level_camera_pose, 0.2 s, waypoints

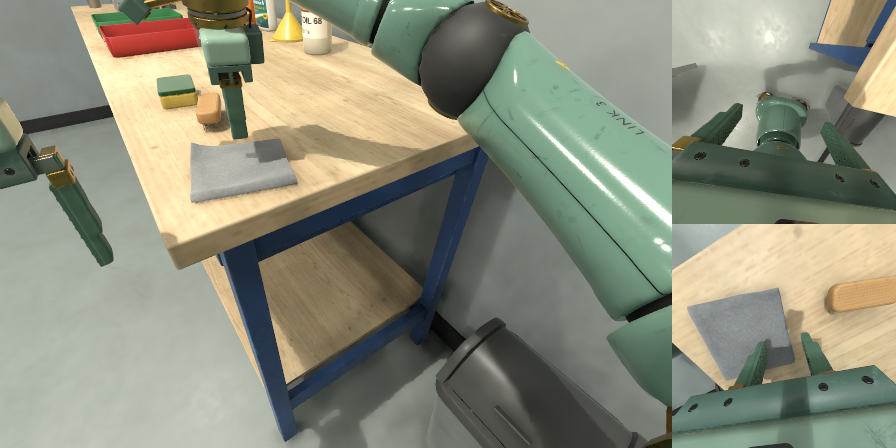R -140 187 441, -7 99 10, -33 -12 94, 47. L -245 191 156, 7 99 -10, 83 0 56, 110. Camera 1135, 0 65 76, 100 0 0
R465547360493599510467488594047 L439548289507599490583500556110

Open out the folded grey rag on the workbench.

R465552361499600505465495593047
